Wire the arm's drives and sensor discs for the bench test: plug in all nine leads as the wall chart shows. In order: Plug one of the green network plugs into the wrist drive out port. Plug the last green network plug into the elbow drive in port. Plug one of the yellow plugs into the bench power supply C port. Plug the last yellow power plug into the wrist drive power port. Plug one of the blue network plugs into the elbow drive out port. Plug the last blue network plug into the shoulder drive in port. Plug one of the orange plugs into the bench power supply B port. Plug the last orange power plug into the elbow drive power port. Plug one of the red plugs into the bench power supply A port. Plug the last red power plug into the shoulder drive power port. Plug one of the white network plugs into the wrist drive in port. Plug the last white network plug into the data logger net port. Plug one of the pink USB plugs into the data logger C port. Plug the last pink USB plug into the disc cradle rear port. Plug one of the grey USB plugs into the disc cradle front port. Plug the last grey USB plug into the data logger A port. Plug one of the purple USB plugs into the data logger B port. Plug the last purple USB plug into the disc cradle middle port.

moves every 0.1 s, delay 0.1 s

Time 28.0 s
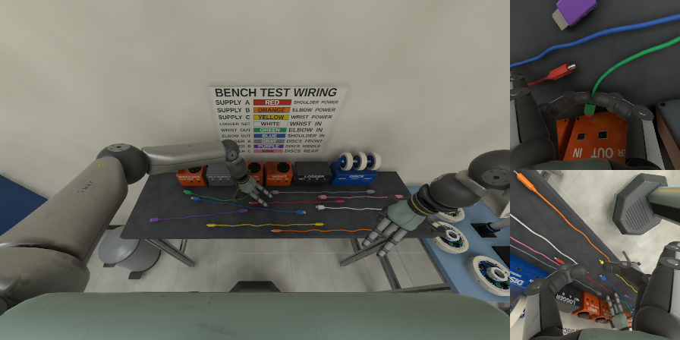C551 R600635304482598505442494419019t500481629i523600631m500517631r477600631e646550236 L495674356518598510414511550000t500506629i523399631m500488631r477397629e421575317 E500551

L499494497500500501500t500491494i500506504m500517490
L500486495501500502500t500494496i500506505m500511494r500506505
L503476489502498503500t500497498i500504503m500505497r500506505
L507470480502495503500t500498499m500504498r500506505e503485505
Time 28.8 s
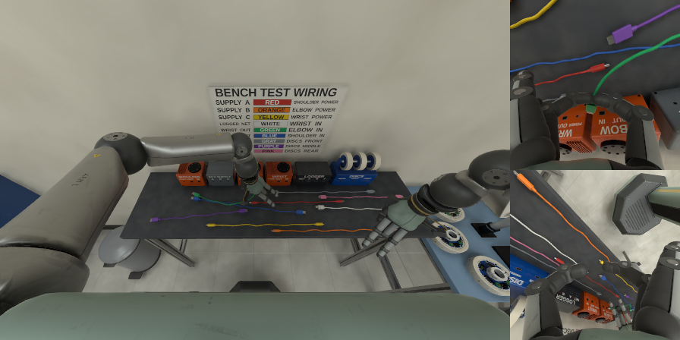C551 R600635304482598505442494419019t500481629i523600631m500517631r477600631e646550236 L502658346512598514408506538000t500506628i523408638m500491630r477409639e424569319 E500551

L541500496499483500500i500503502r500502501e549493506
L541507494500483500500e550498502
L539514493500485499500i500501500r500500501e548500499
L533517496500487498500i500499499r500499499e539505496
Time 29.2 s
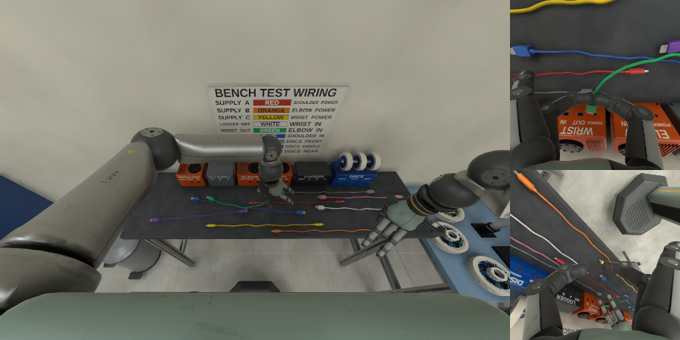C551 R600636304482598505442494419019t500481629i523600631m500517631r477600631e645550236 L520660343508598516401506512000t500506628i523410639m500491630r477410639e442567321 E500551

L521515501500491497500i500497498r500498499
L509511504500495497500r500495496
L501507505501498497500i500498499
L500503502
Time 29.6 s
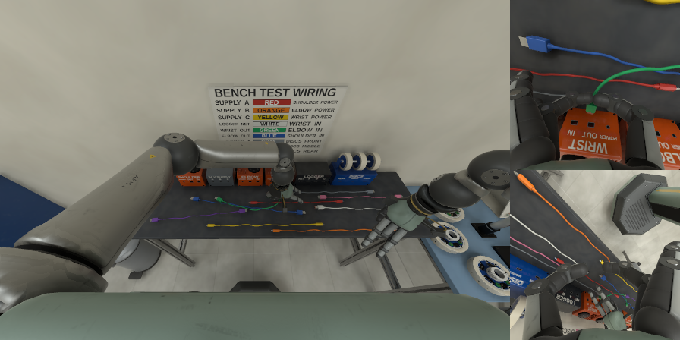C551 R600636304482598505442494419019t500481629i523600631m500517631r477600631e645550236 L528666345509598517400509501000t500506628i523408637m500491630r477409638e453570320 E500551

L500501500i500502501r500497497
Li500504502r500498499
Li500504503r500499499
Li500503502
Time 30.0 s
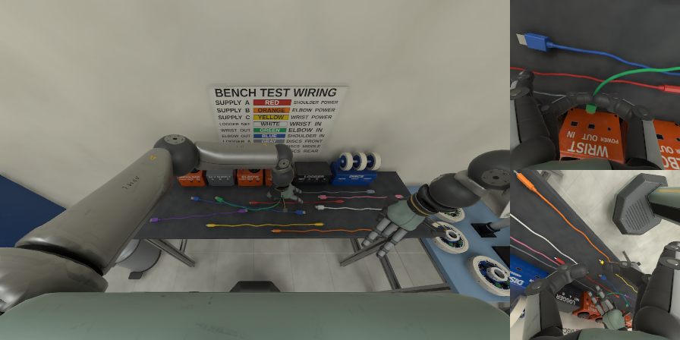C551 R600636304482598505442494419019t500481629i523600631m500517631r477600631e645550236 L529667345510598517401510501000t500506628i523410639m500491630r477407637e453571319 E500551

hold
Li500502501r500503502
hold
L498499502502500498500r500504502
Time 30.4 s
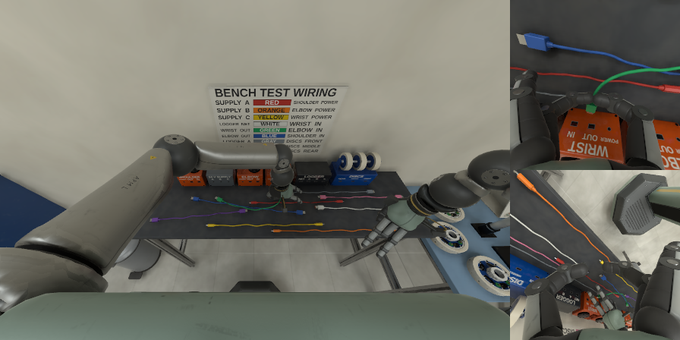C551 R600636304482598505442494419019t500481629i523600631m500517631r477600631e646550236 L529667345510598517401510501000t500506628i523413640m500491630r477407637e453571319 E500551

L497499506504499497500r500503502
L496499510507498496500r500503501
L496498514510498494500r500503502
L496498514509499495500
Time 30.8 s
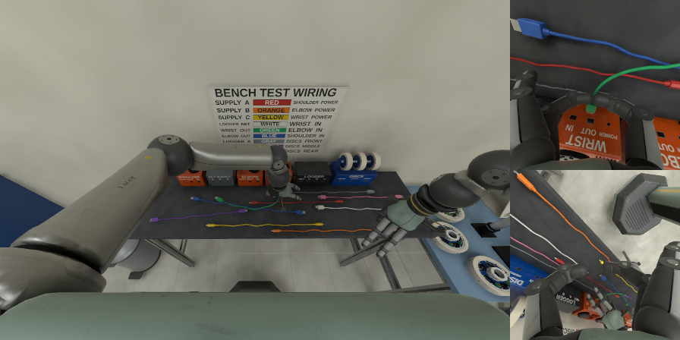C551 R600636304482598505442494419019t500481629i523600631m500517631r477600631e645550236 L528667349515596525401515500000t500506628i523413640m500491630r477412640e450571320 E500551

L497499512505500497500
L499499510
L500499507
L502498505
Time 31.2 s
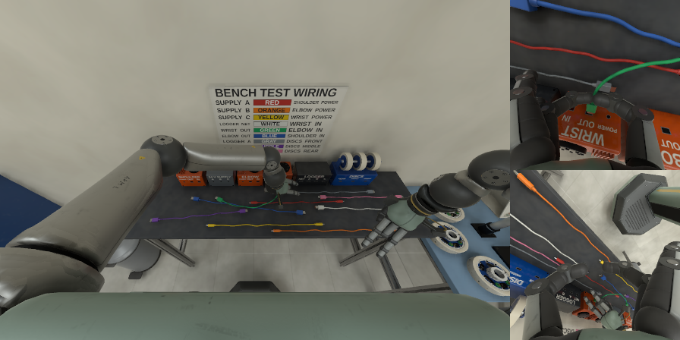C551 R600636304482598505442494419019t500481629i523600631m500517631r477600631e646550236 L528667354518593531402519501000t500506628i523413640m500491630r477413641e446572320 E500551

L502498506i500499500r500499499
Lt500497498m500506497
hold
Lt500496497m500508496
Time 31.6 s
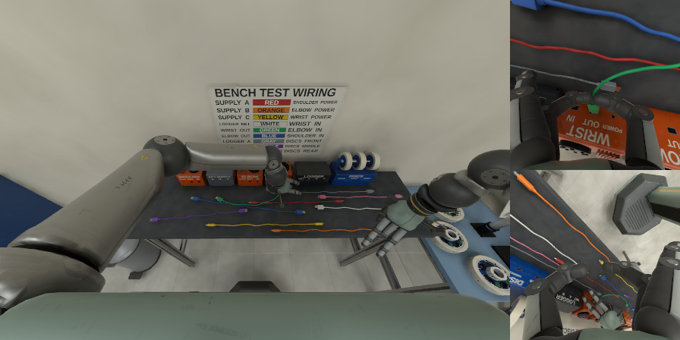C551 R600636304482598505442494419019t500481629i523600631m500517631r477600631e645550237 L529666355519593531402519501000t500506628i523412640m500491630r477413640e447572321 E500551

Li500499499
Lt500495497m500509495r500501500
Li500500499m500510495r500501501
L497499502t500494497i500502501r500502501
